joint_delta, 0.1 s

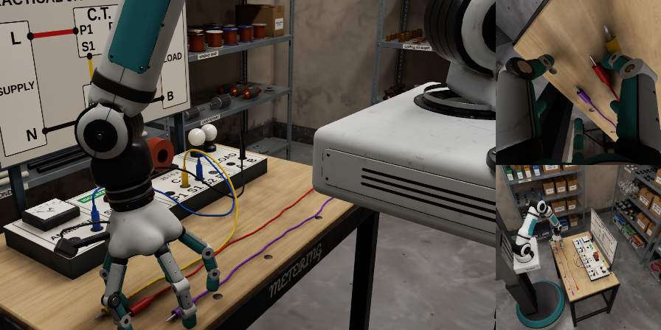R joints -44 43 115 7 35 122, 342 299 835, -20 -9 -98, 10 -99 7, 123, tips 0 -70 147, 65 -21 147, 41 56 147, -41 56 147, -66 -21 147. Torso joints 739. Base. Camera -137 677 1267, 61 -71 -36, -76 -65 -1

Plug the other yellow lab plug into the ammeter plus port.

R508509484496508496501t500500500i501500500m500499500r500499500l500500500 B500500500
